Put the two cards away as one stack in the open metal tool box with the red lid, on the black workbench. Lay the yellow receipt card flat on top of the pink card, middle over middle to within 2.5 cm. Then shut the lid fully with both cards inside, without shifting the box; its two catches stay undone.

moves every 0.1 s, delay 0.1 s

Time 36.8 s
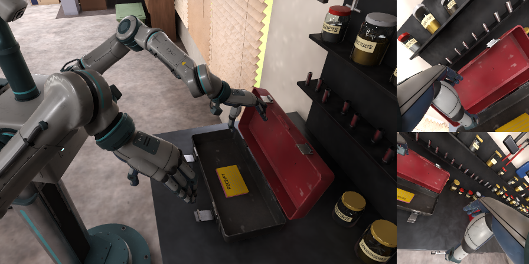C540 R485604338500600500599500486093t515490622i521603619m504605623r487605619l472601598e397607309 L541633422526596507406527477088t515504622i521402621m504401623r488400620l472402601e448589481

L539483514
L543494513500500498500
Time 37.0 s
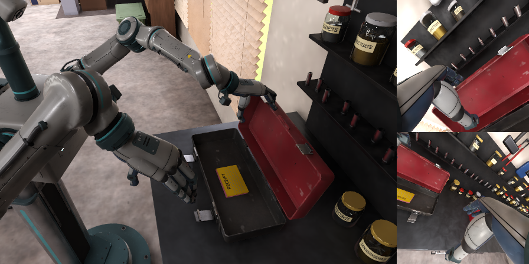C540 R485604338500600500599500486093t515490622i521603619m504605623r487605619l472601598e397607309 L548627425529595508407530477088t515504622i521402621m504401623r488400620l472402601e449589480

L541504511
L536510509
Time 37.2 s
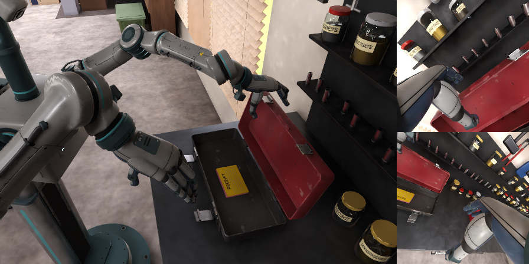C540 R485604338500600500599500486093t515490622i521603619m504605623r487605619l472601598e397607309 L558626428530595508408531477088t515504622i521402621m504401623r488400620l472402601e451593475

L524520505
L512528502e507517498
